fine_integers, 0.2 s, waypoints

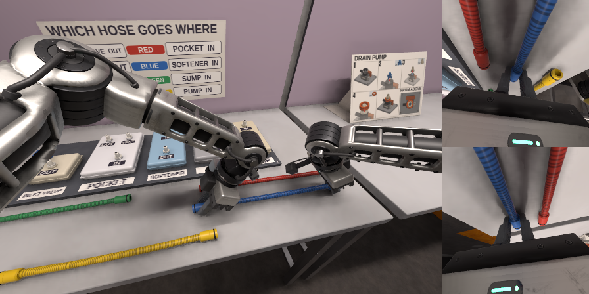R 432 -325 871, 9 -50 -86, 99 15 1, 20. L 367 47 868, -8 50 -86, -98 -19 -2, 20. Base. Head 0 39. Camera 126 0 1263, 78 0 -63, 0 -100 0
43225,-32502,87090,17615,20308,-4688,1955,36693,4735,86823,-21169,17304,5557,1959,0,0,0,-12,6821

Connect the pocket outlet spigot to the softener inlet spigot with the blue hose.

43343,-31604,89445,18216,20588,-3305,18,36861,5555,89410,-21653,17438,4134,19,-4,1,1,-11,6821
